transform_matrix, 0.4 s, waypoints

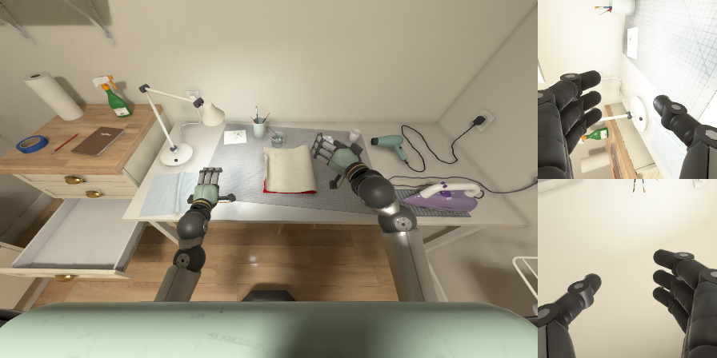R 587 -198 1106, 95 25 -17, -20 95 26, 55, tips 0 -38 145, 23 35 147, 0 35 147, -23 35 147. L 538 199 971, 94 0 -35, -35 1 -94, 55, tips 0 37 144, 23 -36 146, 0 -36 146, -23 -35 147. Base. Head 0 52. Camera 128 -4 1502, 61 0 -79, 0 -100 0
right matrix: -0.227 -0.202 0.953 0.587 0.211 0.945 0.250 -0.198 -0.951 0.257 -0.172 1.106; gripper: 0.055; thumb: 0.000 -0.038 0.145; index: 0.023 0.035 0.147; middle: 0.000 0.035 0.147; ring: -0.023 0.035 0.147
left matrix: -0.003 -0.346 0.938 0.538 -1.000 0.014 0.002 0.199 -0.014 -0.938 -0.346 0.971; gripper: 0.055; thumb: 0.000 0.037 0.144; index: 0.023 -0.036 0.146; middle: 0.000 -0.036 0.146; ring: -0.023 -0.035 0.147
base: 0.000 0.000 0.000
head: -0.001 0.907

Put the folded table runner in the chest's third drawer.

right matrix: -0.231 -0.208 0.951 0.586 0.206 0.944 0.256 -0.194 -0.951 0.255 -0.175 1.107; gripper: 0.056; thumb: 0.000 -0.037 0.145; middle: 0.000 0.036 0.146; ring: -0.023 0.036 0.146
left matrix: -0.004 -0.333 0.943 0.537 -1.000 0.013 0.000 0.202 -0.012 -0.943 -0.333 0.971; ring: -0.023 -0.036 0.147
base: 0.010 -0.025 0.022
head: -0.002 0.907
